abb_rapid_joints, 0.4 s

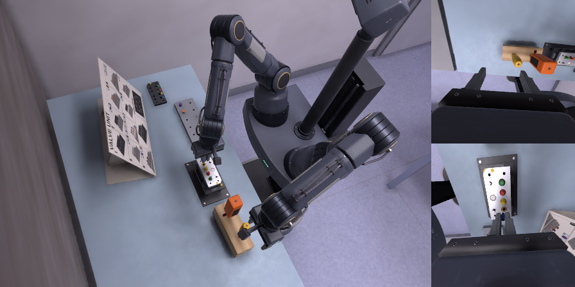R joints -13 42 20 105 -40 53 -31, 412 -27 139, 0 0 -100, 100 -1 0, 8. L joints -37 13 -53 99 -9 69 -12, 407 329 283, 0 0 -100, 0 -100 0, 76. Torso joints 596. Base. Camera 773 490 1349, -30 -40 -86, -90 42 12
T_ROB_R: MoveAbsJ [-12.5,42.0,20.4,104.9,-39.7,53.3,-30.6], vmax, fine, tool0;
T_ROB_R: g_MoveTo 7.7;
T_ROB_L: MoveAbsJ [-37.0,13.1,-53.0,98.6,-9.4,68.6,-11.9], vmax, fine, tool0;
T_ROB_L: g_MoveTo 75.9;
Set_torso [595.9];
Set_base [0.0,0.0,0.0];

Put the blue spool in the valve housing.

T_ROB_R: MoveAbsJ [-13.1,43.7,19.8,104.9,-40.8,51.6,-29.3], vmax, fine, tool0;
T_ROB_R: g_MoveTo 0.0;
T_ROB_L: MoveAbsJ [-37.1,13.0,-53.0,98.5,-9.4,68.8,-11.9], vmax, fine, tool0;
Set_base [-0.1,0.0,0.0];
